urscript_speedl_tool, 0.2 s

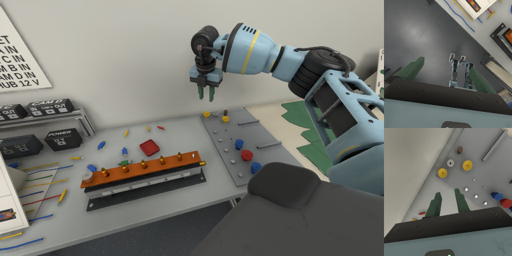R 59 293 546, 9 98 17, 89 0 -46, 33. L -399 150 -60, 0 100 0, 77 0 64, 110. Base. Head -40 40. Camera 442, 0 64 77, 100 0 0

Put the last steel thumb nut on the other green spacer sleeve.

speedl(in_tool([0.102, 0.034, 0.040, 0.13, 0.04, -0.74]), a=5) # right
rq_move(180) # right
speedl(in_tool([0.000, 0.000, 0.000, 0.00, 0.00, 0.00]), a=5) # left
rq_move(0) # left
set_base([0.000, 0.000, 0.00])
set_head([0.00, 0.00])
